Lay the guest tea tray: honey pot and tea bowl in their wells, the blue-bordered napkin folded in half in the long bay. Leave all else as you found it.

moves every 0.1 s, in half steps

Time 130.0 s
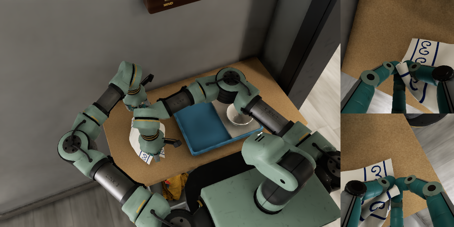C557 R476732351501600497432498427000t500489645i505501642m495502643e540671380 L456726401495599515597509478002t500516646i505502648m496502648e426677331

R505496492 L501494502
R505496492 L501494502
R505498492 L501494502
R506498493
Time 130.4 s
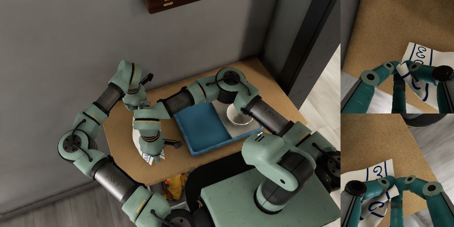C557 R476732350501600497432498427000t500489645i505501642m495502643e540671380 L455725402495599515597509478002t500516646i505502648m496502648e427676331

R506498493 L503496501
R505498496
hold
hold
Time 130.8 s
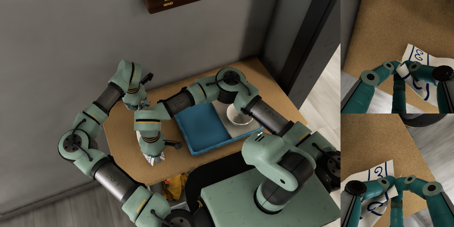C557 R476732349501600497432498427000t500489645i505501642m495502643e540672380 L455725402495599515597509478002t500516646i505502648m496502648e427676331

L502496499
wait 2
R502502499 L502500499
R502506499 L502504499
R504512499 L502512499
R504516499 L504516499
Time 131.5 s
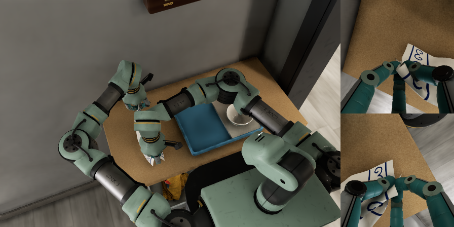C557 R476733349501600497432498427000t500489645i505501642m495502643e540672381 L455725402495599515597509478002t500516646i505502648m496502648e427677331

R506518500 L504518499
R508518499 L506518500
R511516502 L506516500
R514516503 L511516500
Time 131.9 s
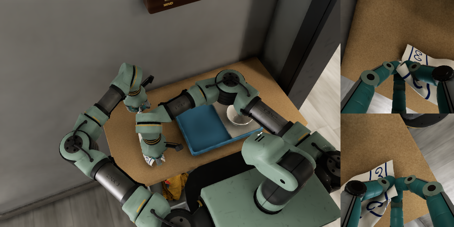C557 R477737350501600497432498427000t500489645i505501642m495502643e540675381 L456729402495599515597509478002t500516646i505502648m496502648e427679331

R517516506 L513512501
R519516505 L517512504
R520516507 L519510503
R517516506 L519512503
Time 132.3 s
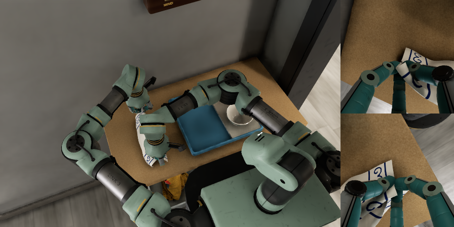C557 R479739351501600497432498427000t500489645i505501642m495502643e542677383 L457731403495599515597509478002t500516646i505502648m496502648e428680333

R512516504 L516514502
R509516501 L513516501
R504518500 L509516501
R504520500 L506516500
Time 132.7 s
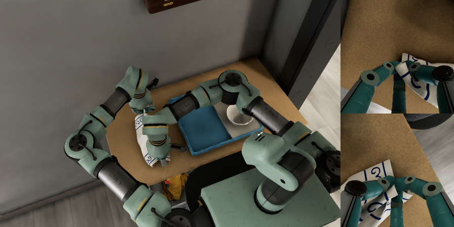C557 R481743351501600497432498427000t500489645i505501642m495502643e543679384 L460735403495599514597508479002t500516646i505502648m496502648e428682334

R502522499 L504516500
R502522499 L504516499
R500518500 L504514499
R502514499 L506510498
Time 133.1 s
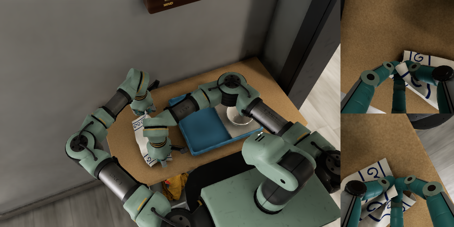C557 R481746352501600497432498427000t500489645i505501642m495502643e543681384 L460737403495599515597509478002t500516646i505502648m496502648e428684334

R502508499 L504506499
hold
hold
hold
Rt500525484i473486477m528485476 L504494499
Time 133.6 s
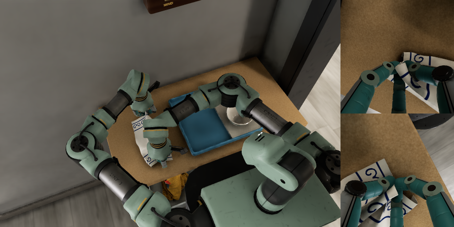C557 R481748352501600497432498427000t500489645i505501642m495502643e543682384 L460739403495599515597509478002t500516646i505502648m496502648e429685334

R504496499t500522486i476488481m525487480 L504490499
R506496498t500516490i483492488m518491487 L504488499
R507496497t500504497i498500498m503500498 L503488501
R509496496t500492501i512509504m489508503 L503488501
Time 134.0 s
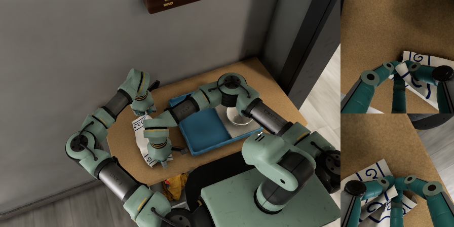C557 R481748352501600497432498427000t500489645i506501643m494502643e543682384 L460737403495599515597509478002t500516646i505502648m496502648e429684334

Rt500494501i510508504m489507503 L503488501
R507496497t500484502i517512504m481512504 L504488499
R507496497t500494501i507505502m492504502 L506490498
R509494495t500489501i510506501m490506501 L506490498
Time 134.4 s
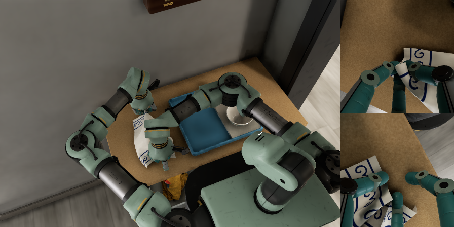C557 R482748351501600497432498427030t500477647i519511647m480512647e544682385 L461736404495599515597509478002t500516646i505502648m496502648e429683334

R509494495t500497500i503502500m498501500 L504488500
R507494497t500491500i509505500m492505500 L504488500
R507494497t500498500i503501500m498501500 L503486501
R507494497t500491500i509505500m491505500 L504488499
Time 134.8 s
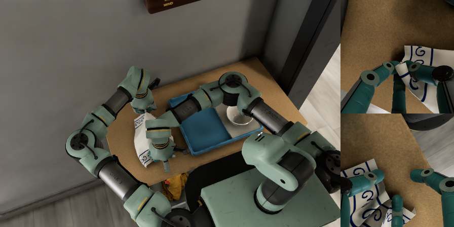C557 R483747351501600497432498427044t500470647i526515647m474515647e544682385 L461735404495599515597509478002t500516646i505502648m496502648e429682334

Rt500493500 L504488499
R507496497
hold
hold
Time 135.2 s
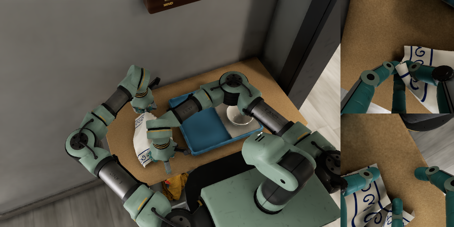C557 R484747351501600497432498427058t500463647i532518647m468518647e545681385 L461734404495599515597509478002t500516646i505502648m496502648e429681334

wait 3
R504484494t500498500i502501500m498501500
R508468488t500497500i503502500m497502500
R516448481t500496500i504502500m496502500
R523440476
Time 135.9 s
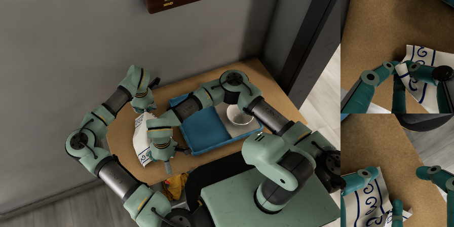C557 R484743349501600497432498427063t500460647i534520647m466520647e545679385 L461734404495599515597509478002t500516646i505502648m496502648e429681334

R530444478501498502500t500497500i503502500m497502500
R536452482t500497500i503502500m497502500 L502494499
R543460490 L502486499e501504504
R551464497502498499500t500497500i502501500m497501500 L501476497
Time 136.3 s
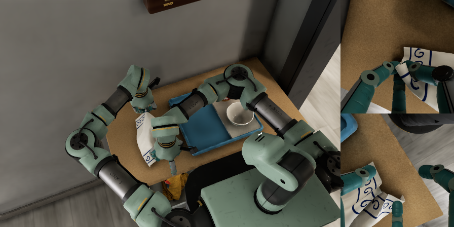C557 R488736346500600497432498427070t500457647i537521647m463522647e547674387 L461734404495599515597509478002t500516646i505502648m496502648e429681334

R559468509502498499500m498501500 L502462495
R569472518502496499500t500498500i502501500m498501500 L503450492
R580474529503496501500e569492540 L505442490
R589478536503496501500t500499500 L506440487
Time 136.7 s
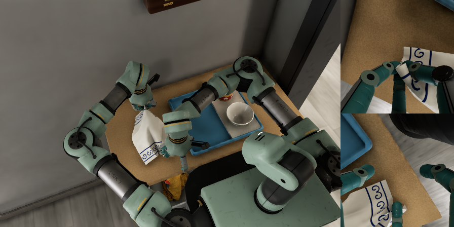C557 R500730349500600498433499425074t500455647i539523647m461523647e555670392 L461727403495599515597509478002t500516646i505502648m496502648e429678334

R599480545503496501500t500499500 L504440483
R602484548503494501500 L505442479
R593488545 L505444474
R577494537502496499500 L507444474
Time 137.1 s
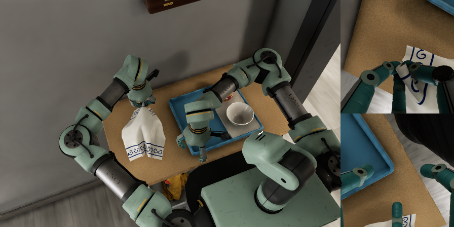C557 R515728356499600500436499423076t500454647i540523647m460523647e571669399 L462718400495599515597509478002t500516646i505502648m496502648e428672332

R547498522502498499500 L508444471
R525498509 L507446469
L507446467
L507448467
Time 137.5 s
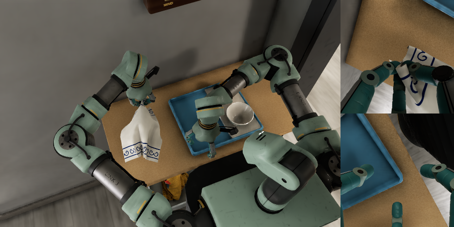C557 R521728359499600500436500423076t500454647i540523647m460523647e578669400 L462709396494599515597509478002t500516646i505502648m496502648e427666330

R502498499 L508448467
L508448467
L508448467
L507450467
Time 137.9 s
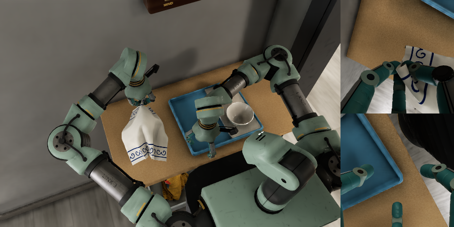C557 R521728359499600501436500423076t500454647i540523647m460523647e578669400 L463701390494599515597509478002t500516646i505502648m496502648e426661327

L508450467
L508450465e499478487
L510450464
L511450463
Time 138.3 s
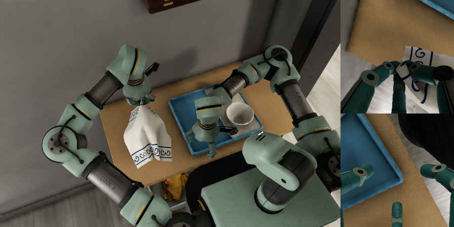C557 R521728359500600501436500423076t500454647i540523647m460523647e578669400 L464693385495599515597509478002t500516646i505502648m496502648e426657324

L511452463
L511452463
L511460468
L509468473
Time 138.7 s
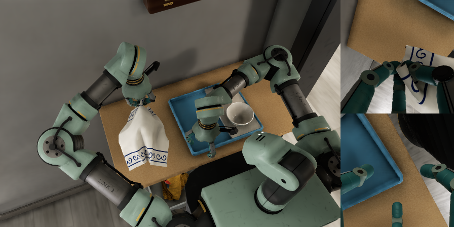C557 R521728359499600501436500423076t500454647i540523647m460523647e578669400 L465686379495599515597509479002t500516646i505502648m496502648e425652321

L506480483
hold
hold
hold
